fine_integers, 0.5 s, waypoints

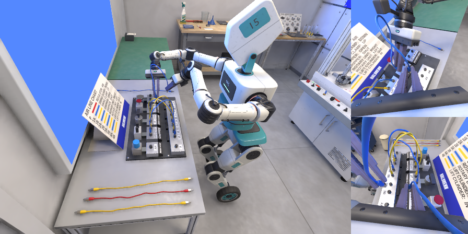R 560 -108 159, 2 69 -73, 99 -11 -8, 12. L 481 -107 213, 47 -45 -76, -79 -60 -13, 11. Base. Camera 587 862 816, -13 -75 -65, -99 12 6
55951,-10772,15854,-18861,-16378,-6722,1177,48089,-10728,21325,24543,-12944,9949,1147,0,0,0

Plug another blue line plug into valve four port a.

59769,-11411,12152,-17693,-17571,-7275,0,45108,-13637,12045,24514,-10279,10183,786,-1,-4,-2
